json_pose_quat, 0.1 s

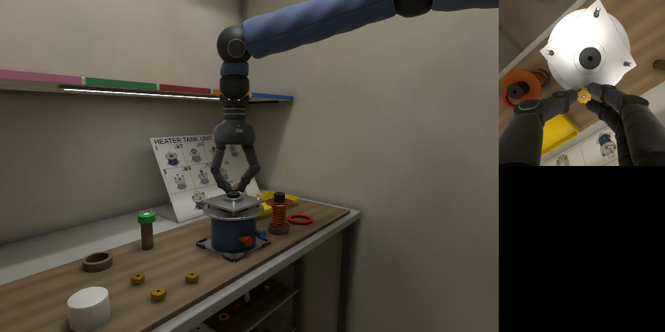R 920 -244 156, 0 0 -100, 64 76 0, 14, tips 0 -18 176, 15 18 178, -15 18 178. Base. Camera 369 310 344, 66 -73 -17, -74 -67 1
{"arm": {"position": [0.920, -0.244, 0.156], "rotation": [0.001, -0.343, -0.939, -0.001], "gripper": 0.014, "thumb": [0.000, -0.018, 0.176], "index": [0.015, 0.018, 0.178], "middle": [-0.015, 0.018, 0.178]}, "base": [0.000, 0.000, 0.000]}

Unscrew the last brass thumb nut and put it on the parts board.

{"arm": {"position": [0.921, -0.244, 0.157], "rotation": [-0.001, -0.154, -0.988, 0.000], "gripper": 0.000, "thumb": [0.000, -0.007, 0.172], "index": [0.015, 0.010, 0.176], "middle": [-0.015, 0.011, 0.175]}}
